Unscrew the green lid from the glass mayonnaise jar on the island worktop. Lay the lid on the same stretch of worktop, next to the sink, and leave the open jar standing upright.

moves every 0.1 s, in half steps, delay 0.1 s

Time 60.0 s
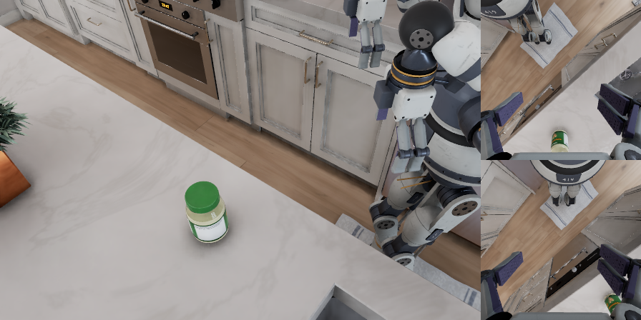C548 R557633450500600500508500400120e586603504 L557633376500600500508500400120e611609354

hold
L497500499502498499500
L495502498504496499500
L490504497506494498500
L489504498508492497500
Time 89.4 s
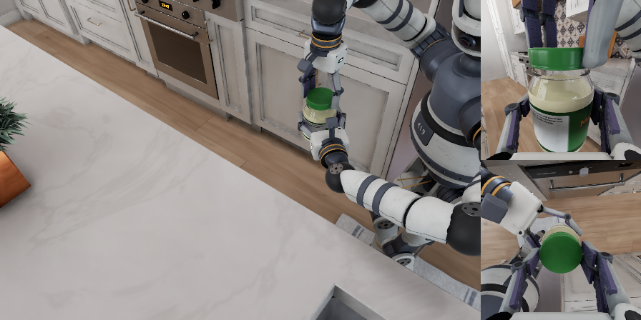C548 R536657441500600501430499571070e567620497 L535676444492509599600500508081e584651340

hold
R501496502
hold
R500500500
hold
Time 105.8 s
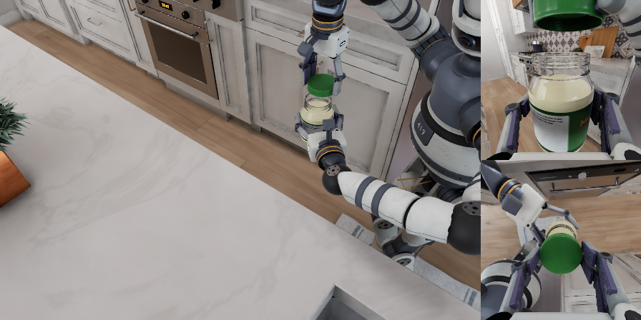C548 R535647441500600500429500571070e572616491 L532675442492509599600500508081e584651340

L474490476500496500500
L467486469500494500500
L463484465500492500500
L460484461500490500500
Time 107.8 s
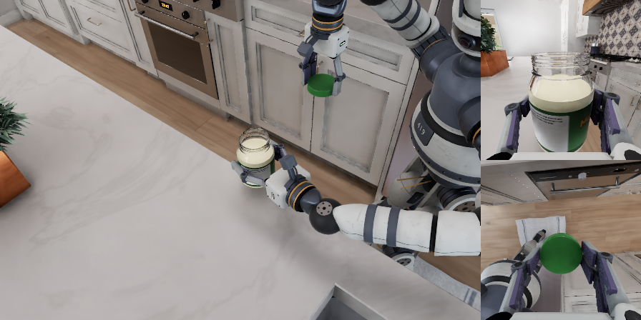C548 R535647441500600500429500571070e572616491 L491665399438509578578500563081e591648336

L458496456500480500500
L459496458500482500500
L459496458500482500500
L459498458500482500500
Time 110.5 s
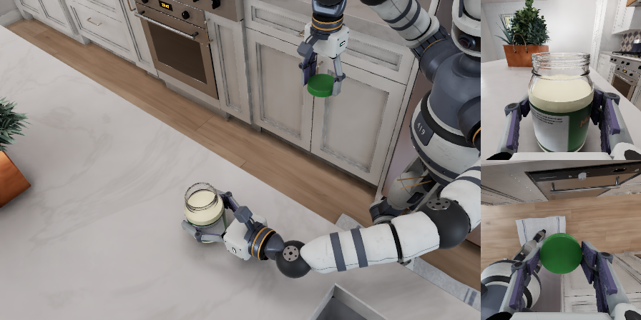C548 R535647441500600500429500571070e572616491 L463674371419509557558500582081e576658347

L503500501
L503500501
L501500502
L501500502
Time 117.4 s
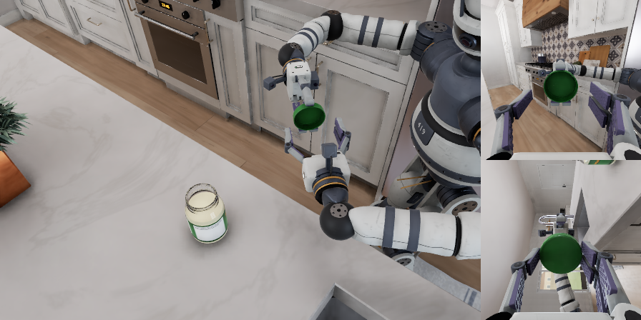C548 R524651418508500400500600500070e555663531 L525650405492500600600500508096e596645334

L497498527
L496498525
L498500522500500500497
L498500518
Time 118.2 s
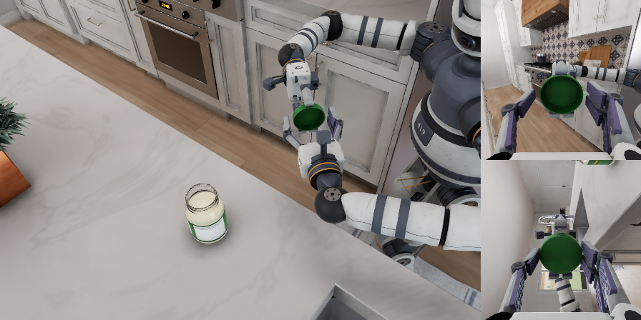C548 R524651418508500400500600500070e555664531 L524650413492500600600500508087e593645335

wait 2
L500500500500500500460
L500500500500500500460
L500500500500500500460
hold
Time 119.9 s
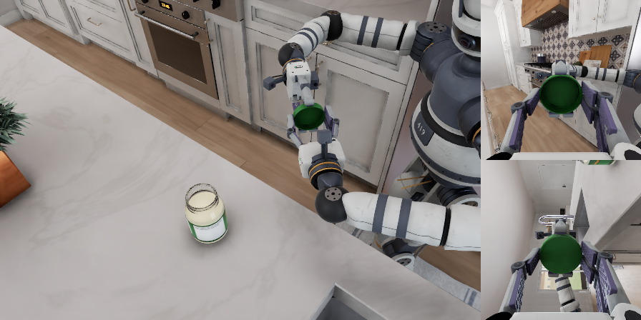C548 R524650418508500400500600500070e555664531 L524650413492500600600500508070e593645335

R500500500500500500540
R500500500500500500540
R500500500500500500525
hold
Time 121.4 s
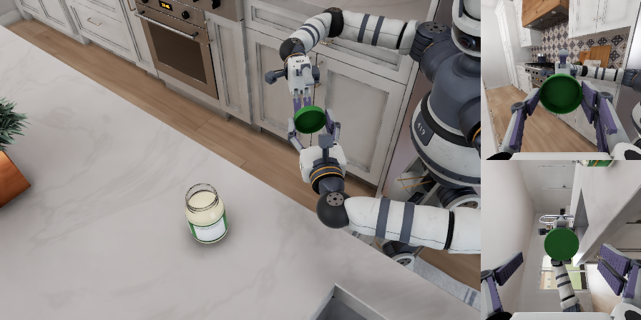C548 R526650424508500400500600500120e557664536 L525650409492500600600500508070e594645335

R507498536 L502498476
R507498536 L500502472497500499500
R505498537 L500504470494500500500
R506496534 L499504468491500499500
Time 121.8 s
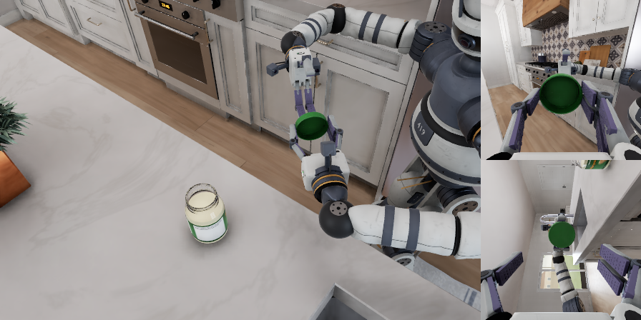C548 R527650432508500400500600500120e560664542 L525650404492502600600500508070e596645334

R506496534 L496506467487500499500
R506498534 L496508467482500498500
R506500534 L494508468480500499500
R506498534 L494508468478500498500
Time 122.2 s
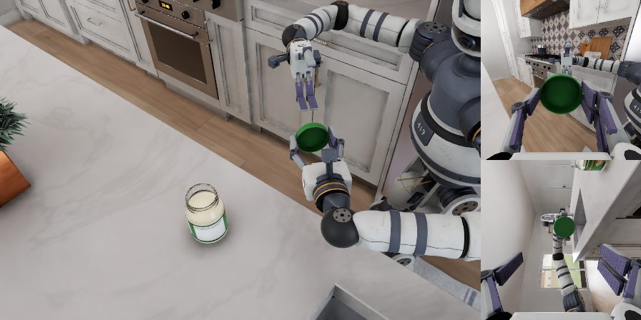C548 R528649439508500400500600500120e564664547 L524651396491512599600500509070e597644334

R506498532 L492510467476500498500
R505498530 L493512469473500497500
R505498526 L493512469470500498500
R503496520 L493512469467500497500
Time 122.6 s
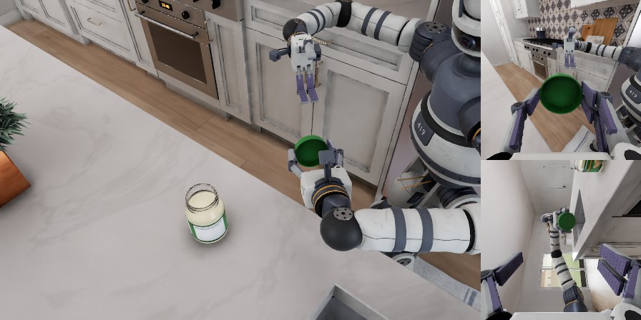C548 R529649446508500400500600500120e567665552 L523654389492530595600500509070e595640336

R503498514 L493512469467500497500
L491514469465500498500
R501500502 L490514467463500499500
L492514467463500497500
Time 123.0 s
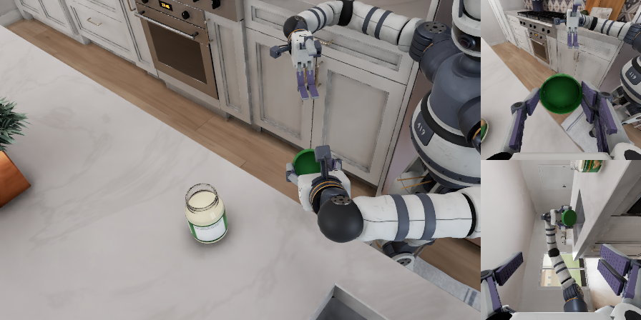C548 R530648448508500400500600500120e569665554 L521656382492552585600500509070e593635340

L492516467463500497500
L492516467461500498500
L490516467461500498500
L491514469463500497500
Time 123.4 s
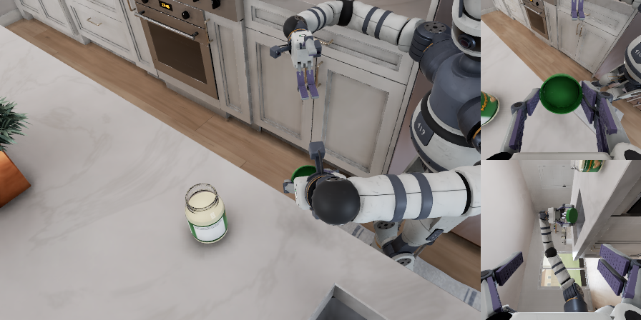C548 R530648448508500400500600500120e569665554 L520660375494573568600500509070e589630347

L490516467463500497500
L491516465463500497500
L492516467463502497500
L490516467465502498500
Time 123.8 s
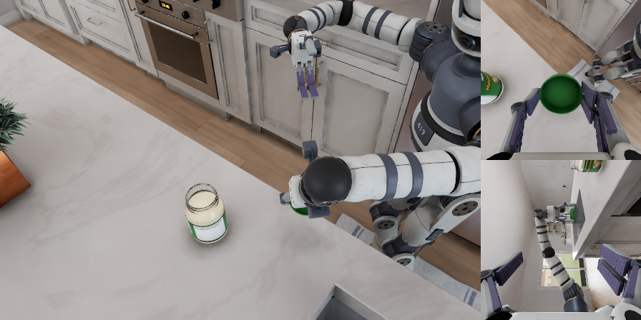C548 R530648448508500400500600500120e569665554 L518663367496590544600500508070e584626355

L488516468465500498500
L488516468467500497500
L489516470470500498500
L489520470474500499500
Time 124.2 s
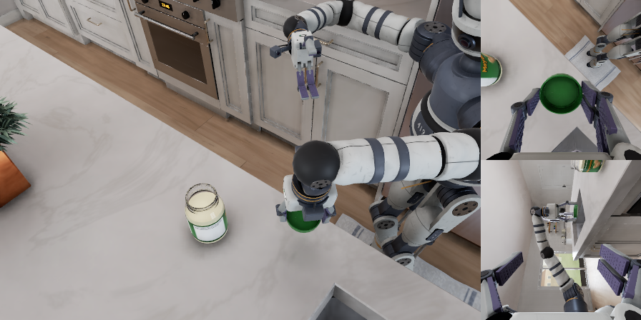C548 R530648448508500400500600500120e569665554 L516666361498597525600500508070e582626359

L489520470476500498500
L490522472478500499500
L490522474480500499500
L492522477485500499500e494510500
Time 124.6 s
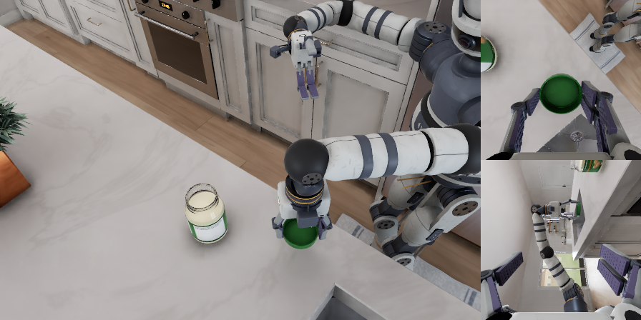C548 R530648448508500400500600500120e569665554 L514671354499600508600500508070e580626362

L491522482489500500500
L493524486492500501500
L497526491
L498522494
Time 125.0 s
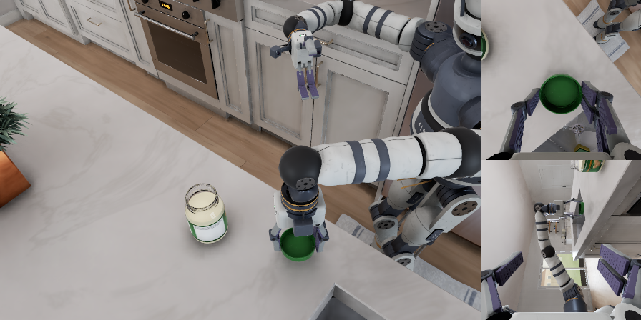C548 R530648448508500400500600500120e569665554 L512676350500600500600500508070e578628362

L497518497498500501500
R500500500 L497518499
L499514503
L500510500
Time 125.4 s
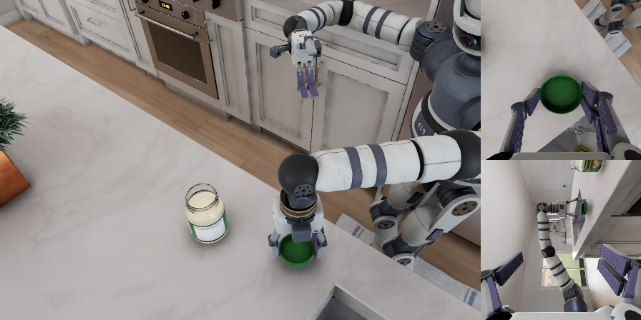C548 R530648448508500400500600500120e569665554 L512680350500600499600500508070e579628361

L500508500
hold
hold
hold
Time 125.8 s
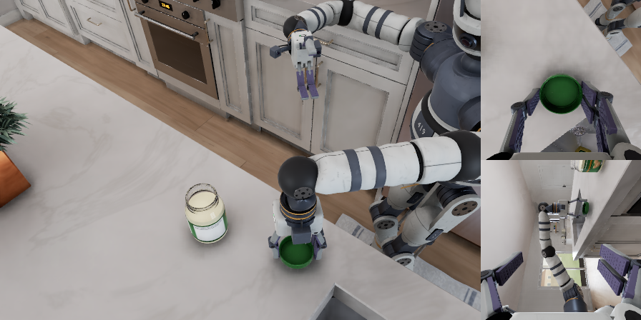C548 R530648448508500400500600500120e569665554 L512681350499600499600501508070e579628361

hold
L500502500
L500506500
L502506499
L502506499
L500504500
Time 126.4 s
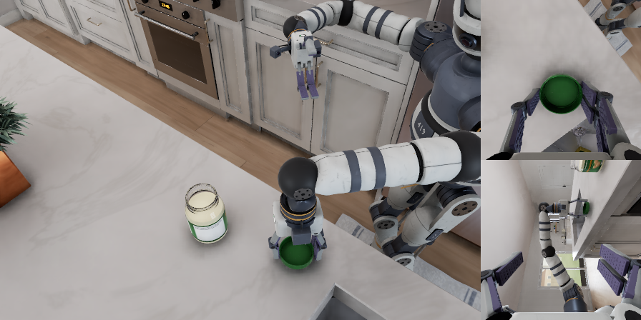C548 R530648448508500400500600500120e569665554 L512682350500600499600500508070e579628361

L500504500
L500504500
L502504499
L503506501
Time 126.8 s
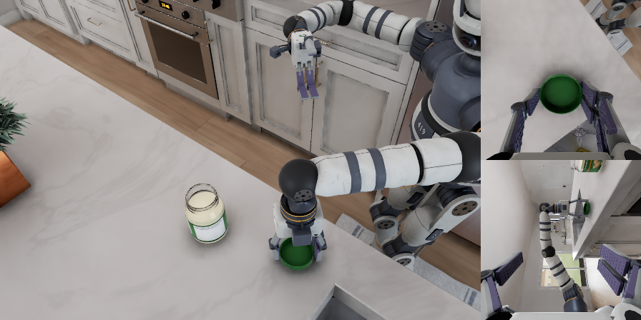C548 R530648448508500400500600500120e569665554 L512683350499600499600501508070e579628360

hold
L498504501
L498504501
L500506500
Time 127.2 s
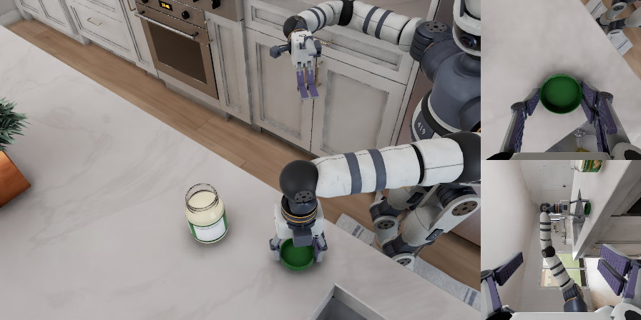C548 R530648448508500400500600500120e569665554 L512684350499600499600501508070e579628360

hold
L500504500
hold
L500504500
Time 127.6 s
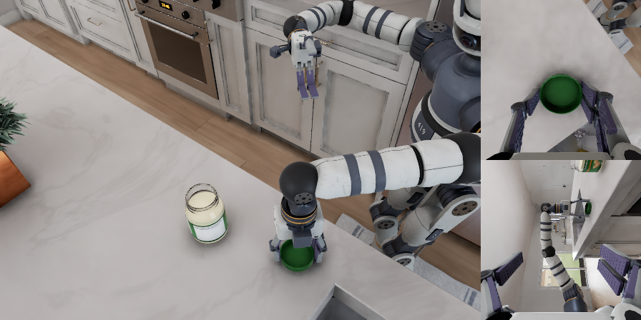C548 R530648448508500400500600500120e569665554 L512685350499600499600501508070e579628360

L500504500
L500506500
L500500500
L500498500
hold
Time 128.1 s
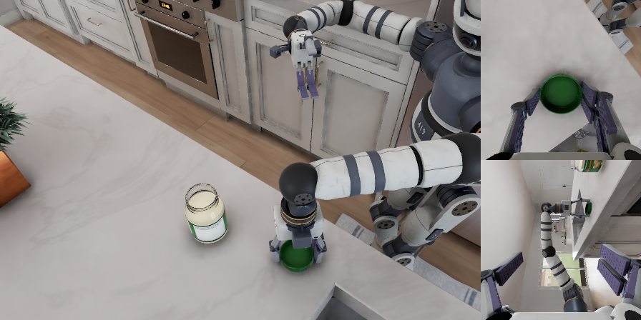C548 R530648448508500400500600500120e569665554 L512685350500600499600500508070e579629360

hold
hold
hold
L500500500500500500540
L500500500500500500540
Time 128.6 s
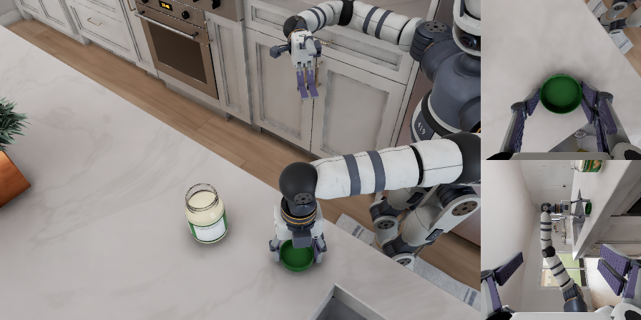C548 R530648448508500400500600500120e569665554 L512685350499600499600501508070e579628360

L500500500500500500540
L500500500500500500540
L500500500500500500522
hold
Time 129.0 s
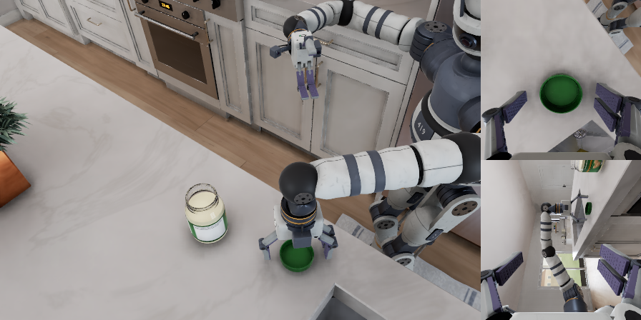C548 R530648448508500400500600500120e569665554 L512685350499600499600501508111e579628360

hold
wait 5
L500502500
hold
hold
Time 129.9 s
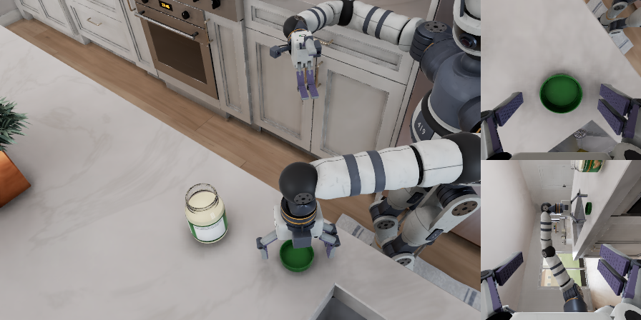C548 R530648448508500400500600500120e569665554 L512685350499600499600501508120e579628360

hold
L500494500
L500486500502500499500
L500478500
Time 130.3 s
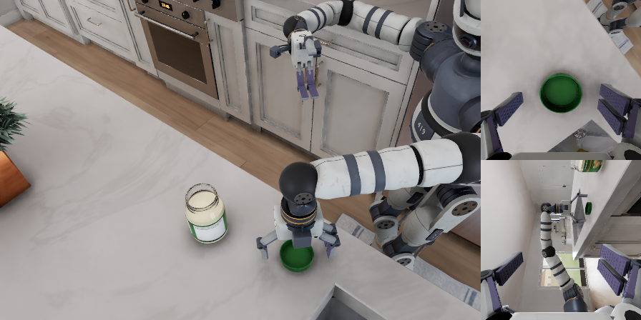C548 R530648448508500400500600500120e569665554 L512684350500600499600501508120e579628360

L497474499
L501466502
L507460506
L512456508
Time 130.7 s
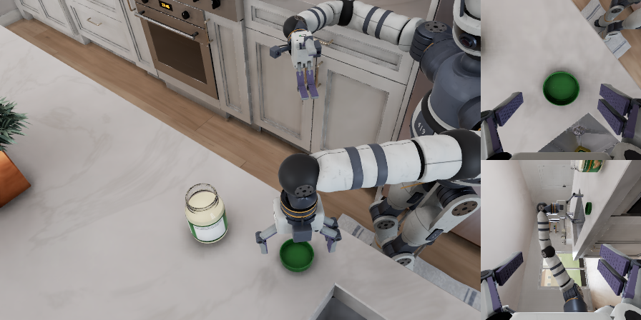C548 R530648448508500400500600500120e569665554 L513677351500600500600500508120e579627362

L517456511
L524460512
L529464515
L532468518
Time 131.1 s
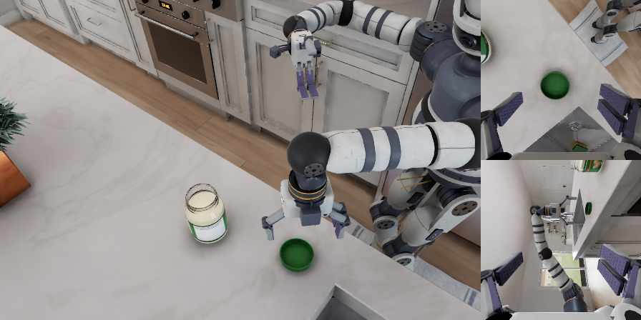C548 R530648448508500400500600500120e569665554 L517668353499600500600501508120e584621362

L535468519
L537472520
L537474520
L537478520e535480491
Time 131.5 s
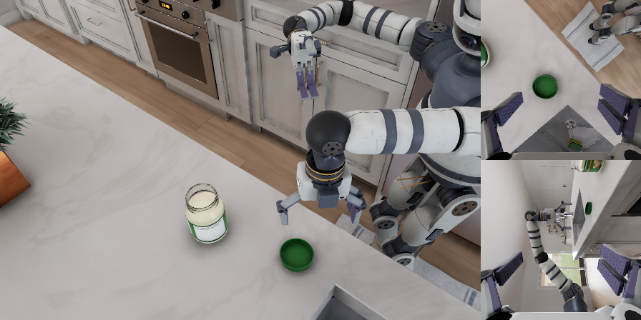C548 R530648448508500400500600500120e569665554 L524663357499600500600501508120e590616362

L538480522
L537484520
L537474520
L534484517
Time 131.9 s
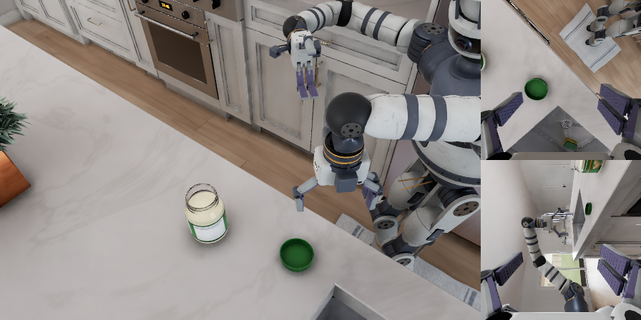C548 R530648448508500400500600500120e569665554 L533658362499600500600501508120e600610360

L526492514
L519494510
L514496510
L508498505
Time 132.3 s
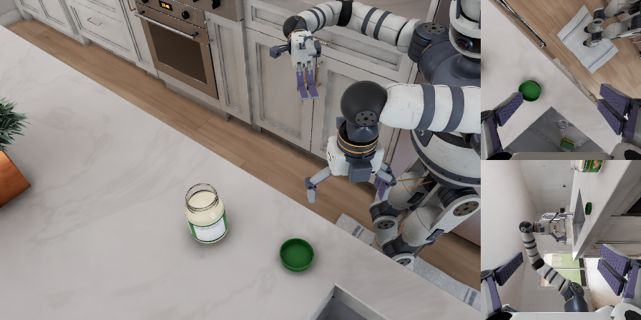C548 R530648448508500400500600500120e569665554 L537656365499600500600501508120e604608360

hold
hold
hold
L500502500
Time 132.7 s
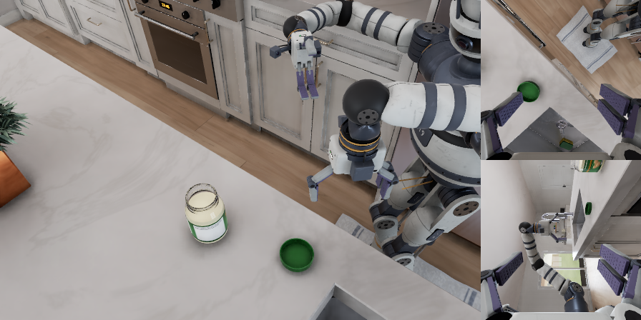C548 R530648448508500400500600500120e569665554 L538656365500600500600500508120e604608360

hold
hold
hold
hold
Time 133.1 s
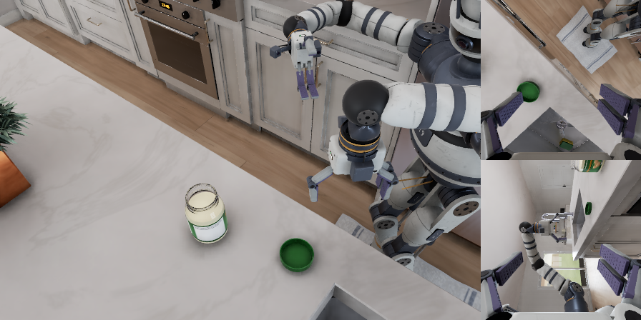C548 R530648448508500400500600500120e569665554 L538657365500600500600500508120e604608360

hold
hold
hold
hold
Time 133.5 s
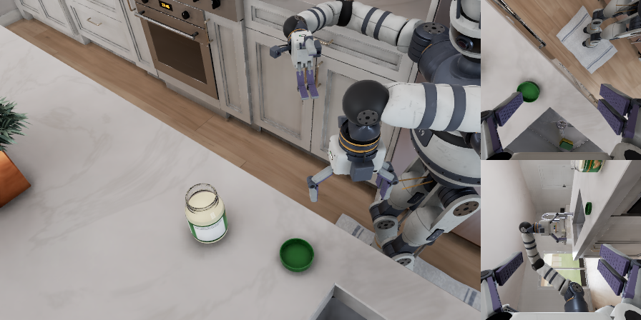C548 R530648448508500400500600500120e569665554 L538657365500600500600500508120e604608360

hold
hold
hold
hold
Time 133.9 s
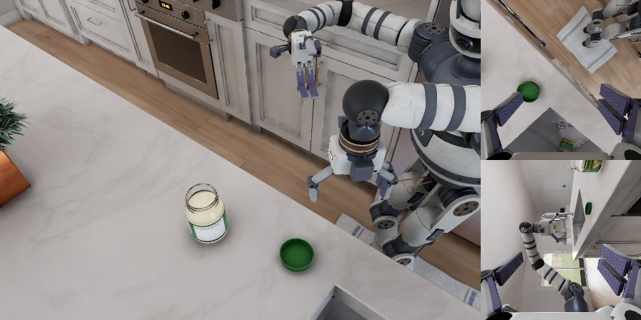C548 R530648448508500400500600500120e569665554 L538657365500600500600500508120e604608360

done
